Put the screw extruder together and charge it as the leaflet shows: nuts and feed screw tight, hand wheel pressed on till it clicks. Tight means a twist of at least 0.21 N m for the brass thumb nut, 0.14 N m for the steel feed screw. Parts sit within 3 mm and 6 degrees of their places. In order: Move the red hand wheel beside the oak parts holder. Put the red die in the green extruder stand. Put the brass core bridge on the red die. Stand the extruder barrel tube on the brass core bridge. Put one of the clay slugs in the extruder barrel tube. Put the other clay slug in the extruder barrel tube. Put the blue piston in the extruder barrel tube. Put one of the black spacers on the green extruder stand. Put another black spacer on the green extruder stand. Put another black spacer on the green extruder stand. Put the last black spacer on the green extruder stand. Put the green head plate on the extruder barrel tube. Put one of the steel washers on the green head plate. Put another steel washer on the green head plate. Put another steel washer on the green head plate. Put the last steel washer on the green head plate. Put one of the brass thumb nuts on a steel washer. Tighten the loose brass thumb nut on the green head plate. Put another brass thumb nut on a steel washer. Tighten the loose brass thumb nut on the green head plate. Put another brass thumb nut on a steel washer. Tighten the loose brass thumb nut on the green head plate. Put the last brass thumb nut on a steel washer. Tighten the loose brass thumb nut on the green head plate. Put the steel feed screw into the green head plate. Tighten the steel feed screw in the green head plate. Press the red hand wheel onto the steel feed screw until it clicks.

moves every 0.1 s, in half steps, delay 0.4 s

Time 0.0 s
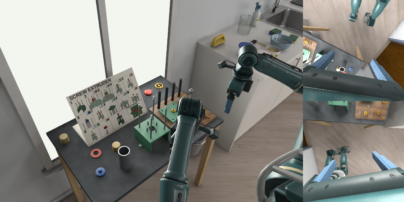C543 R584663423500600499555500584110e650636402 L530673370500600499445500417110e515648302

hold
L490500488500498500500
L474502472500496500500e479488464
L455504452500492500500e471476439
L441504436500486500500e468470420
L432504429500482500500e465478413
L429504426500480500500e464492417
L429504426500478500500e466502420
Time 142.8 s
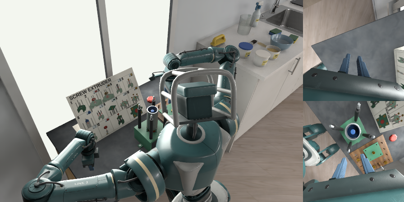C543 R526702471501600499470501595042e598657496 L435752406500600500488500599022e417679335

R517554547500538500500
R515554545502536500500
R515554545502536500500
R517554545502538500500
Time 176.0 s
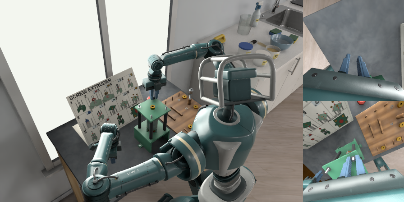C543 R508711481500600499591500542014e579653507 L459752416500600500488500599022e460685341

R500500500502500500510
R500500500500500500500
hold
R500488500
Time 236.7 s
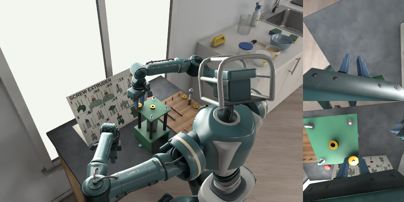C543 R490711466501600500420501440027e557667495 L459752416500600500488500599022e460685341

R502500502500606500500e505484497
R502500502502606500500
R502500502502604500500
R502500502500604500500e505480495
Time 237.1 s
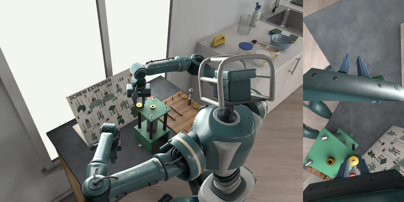C543 R490711466501600499401501514027e558665495 L459752416500600500488500599022e460685341

R502500502500604500500
R502500502502604500500
R502500502502606500500
R502500500502604500500e505482493
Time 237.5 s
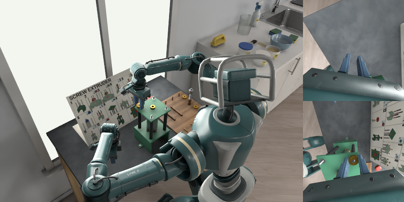C543 R490711466501600500433501574027e559663494 L459752416500600500488500599022e460685341

R502500500502598500500
R502500500502562500500
hold
R502500500500502500500
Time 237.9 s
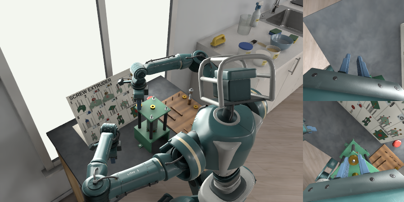C543 R490711466501600499515501599027e560658493 L459752416500600500488500599022e460685341

hold
R502500500500506500500
R502500500500542500500e503488494
R502500500500574500500
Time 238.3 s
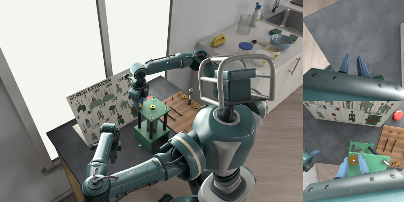C543 R490711466500600500550500587027e560657492 L459752416500600500488500599022e460685341

R502500500500556500500
R502500500500522500500
hold
hold
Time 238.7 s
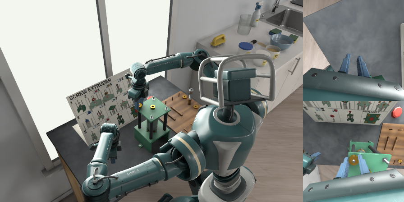C543 R490711466501600500567500574027e560655491 L459752416500600500488500599022e460685341

R502500500500540500500
R502500500500572500500e504482488
R502500500500552500500
R502500500500520500500
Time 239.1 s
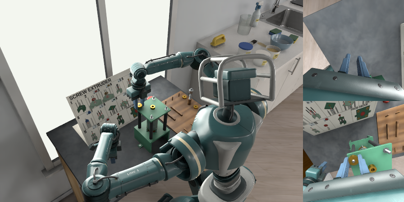C543 R490711466501600500579500561027e560655491 L459752416500600500488500599022e460685341

hold
hold
R502498500500538500500
R502498500500572500500
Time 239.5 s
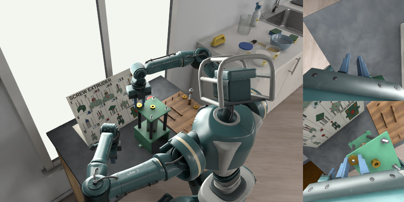C543 R490711466501600500595499530027e561653489 L459752416500600500488500599022e460685341

R502498500502554500500
hold
R502498500500504500500
hold
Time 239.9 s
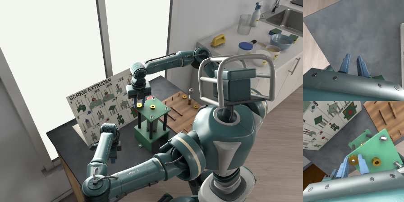C543 R490711466501600499599499511027e561652489 L459752416500600500488500599022e460685341

R502498500500504500500
R502498500500516500500
R502498500500526500500
R500498500500518500500e503490494
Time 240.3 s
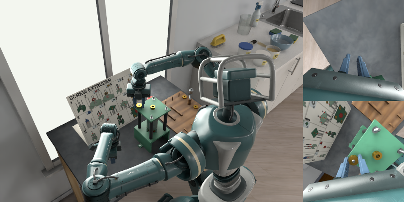C543 R490711466501600500600499495027e561651488 L459752416500600500488500599022e460685341

R500498500500508500500
hold
hold
hold
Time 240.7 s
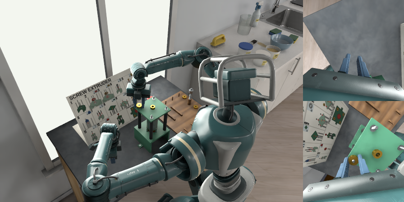C543 R490711466501600500599499484027e561651488 L459752416500600500488500599022e460685341

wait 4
R502496500500502500515
R502496500500502500511
hold
hold
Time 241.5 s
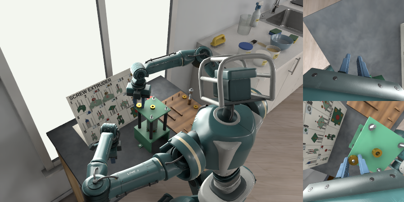C543 R490711466501600500599499483027e561650488 L459752416500600500488500599022e460684341

R500488500
R500464498
R508440501500496500504
R523428510500488500500
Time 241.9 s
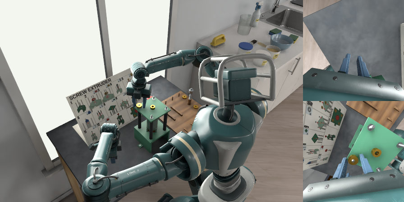C543 R490710466501600500598499482038e561650488 L459752416500600500488500599022e460684341

R549446520500476500500e547468526
R576488530500464500500e569476553
R589522538500452500500e578494571
R591536541500444498500e578508573
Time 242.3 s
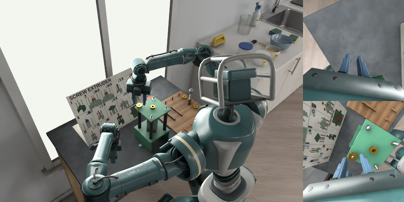C543 R491701467501600500599499485042e564646488 L459752416500600500488500599022e460684341

R591542539500438498500e576518569
R591544537500432498500
R591544537500430498500
R587542536500428498500
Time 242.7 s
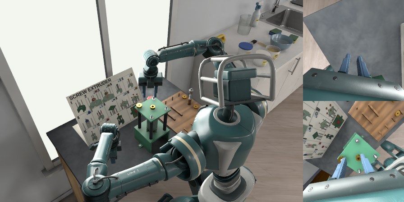C543 R508700474500600500599500515042e580644501 L459752416500600500488500599022e460685341

R585542536500426498500e578538545
R583542535500426498500e581538537
R582540535500428498500
R582540535500428498500
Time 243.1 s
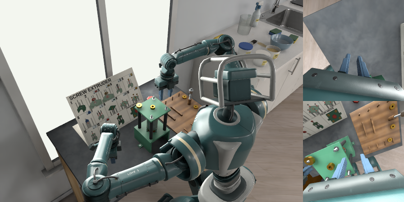C543 R528709482500600500579500562042e598651515 L459752416500600500488500599022e460685341

R585540536500426498500
R587540536500426498500
R585542536500428498500e599550501
R585548536502428498500e601546490
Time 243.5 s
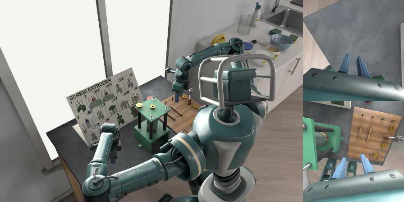C543 R546718489500600500534500594042e616661522 L459752416500600500488500599022e460685341

R583554535502432498500
R580560533500436498500
R571572527500442498500
R553586523500450498500
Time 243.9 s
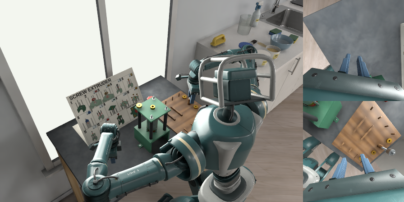C543 R565727497500600500480500598042e638672522 L459752416500600500488500599022e460685341

R532592515500460498500
R515592506502474500500
R506580503502488500500
R502560500
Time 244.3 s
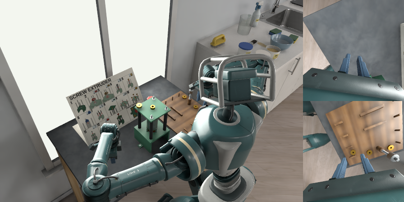C543 R581742504500600500438500579042e656684516 L459752416500600500488500599022e460685341

R500536500e489502504
R500514500
hold
R500500500
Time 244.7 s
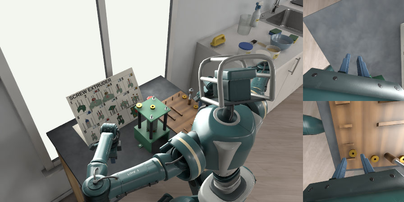C543 R584761505500600500426500567042e656689517 L459752416500600500488500599022e460685341

hold
hold
hold
R498500500
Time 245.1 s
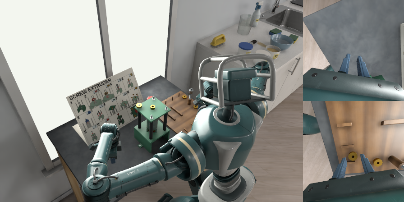C543 R584764505500600500426500567042e656689517 L459752416500600500488500599022e460685341

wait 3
R502512498
R502524498
R500526498
R500522498
hold
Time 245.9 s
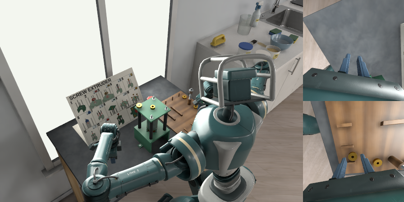C543 R584764505500600500426500567042e655689517 L459752416500600500488500599022e460685341

R500504500
hold
R500500500500500500460
R500500500500500500460
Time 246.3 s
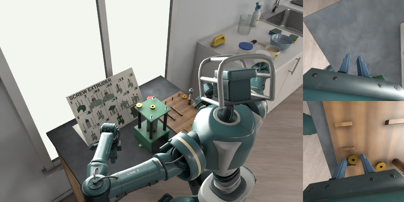C543 R584769505500600500426500567042e654690518 L459752416500600500488500599022e460685341

R500500500500500500463
hold
hold
hold
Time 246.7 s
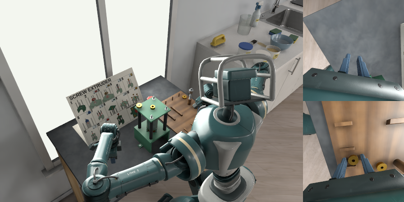C543 R584770505500600500426500567033e654690518 L459752416500600500488500599022e460685341

R500488500
R500464500
R500440500
R500422500
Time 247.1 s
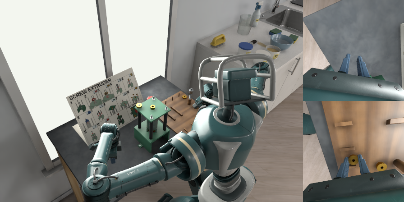C543 R584770505500600500426500567027e654690518 L459752416500600500488500599022e460685341

R500424500
R500436500
R500458500
R500482500
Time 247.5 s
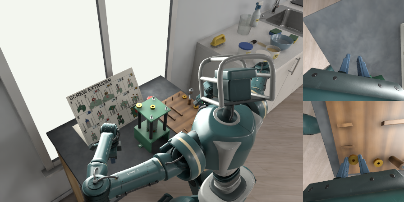C543 R584760505500600501426499567027e657688516 L459752416500600500488500599022e460685341

hold
hold
R490476498498494500500
R477452494500486500500e476474512
